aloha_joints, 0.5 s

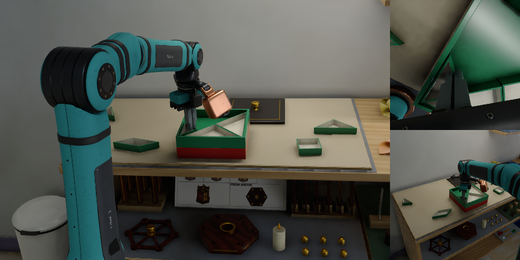R joints -5 1 107 0 72 124, 654 56 882, 0 0 -100, 88 -47 0, 2. Camera -607 -612 1556, 80 42 -43, 43 -90 -6
[-0.096, 0.020, 1.863, -0.004, 1.252, 2.157, 0.02]

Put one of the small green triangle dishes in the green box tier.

[-0.100, 0.020, 1.872, -0.004, 1.244, 2.161, 0.00]
